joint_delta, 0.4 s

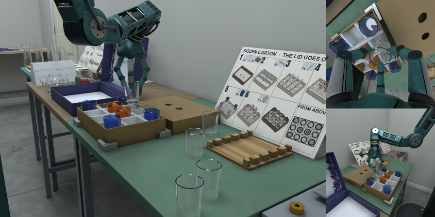R joints -10 17 88 41 -106 95, 449 135 150, 0 -1 -100, 29 -96 0, 48, tips 0 -33 152, 28 16 151, -27 16 152. Torso joints 826. Base. Camera -221 -672 363, 69 67 -28, 70 -71 0

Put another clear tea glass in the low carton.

R502496490499512487485t500506498i493494497m508493497 B500500500
